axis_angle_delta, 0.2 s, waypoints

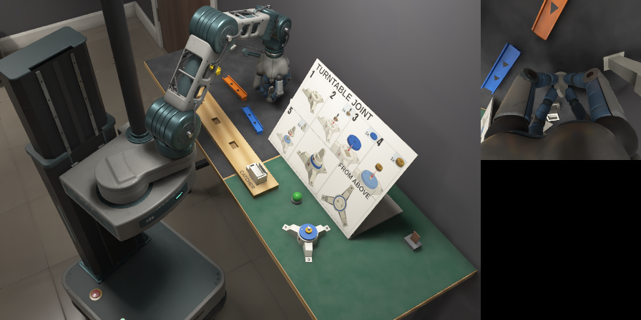R 112 590 861, 0 0 -100, 44 90 0, 22, tips 0 -20 157, 20 0 157, 0 21 157, -21 0 157. Base. Camera 853 -416 1959, -43 49 -76, 75 66 0

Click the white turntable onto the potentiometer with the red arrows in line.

position: 0.1 -0.7 4.1; rotation: 0.01 0.00 -1.00 4.4; gripper: 0.7; thumb: 0.0 0.7 -0.3; index: -1.1 0.0 -0.5; middle: 0.0 -1.1 -0.5; ring: 1.1 0.0 -0.5
base: 0.0 0.0 0.0
